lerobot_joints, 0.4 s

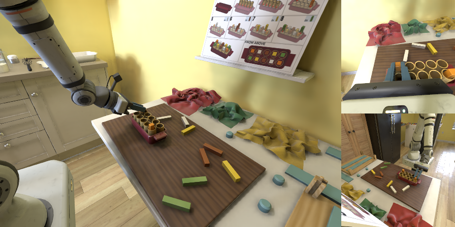R joints -47 15 142 -124 44 158, 468 250 89, 86 7 -51, 9 -100 0, 14. Torso joints 405. Camera 285 -316 404, 43 75 -51, 87 -49 1
{"j1.pos": -47.0, "j2.pos": 15.4, "j3.pos": 142.2, "j4.pos": -124.4, "j5.pos": 44.2, "j6.pos": 158.3, "grip.pos": 13, "t1.pos": 405.0}

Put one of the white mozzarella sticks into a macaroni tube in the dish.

{"j1.pos": -47.0, "j2.pos": 15.3, "j3.pos": 142.1, "j4.pos": -124.4, "j5.pos": 44.2, "j6.pos": 158.3, "grip.pos": 27, "t1.pos": 405.0}
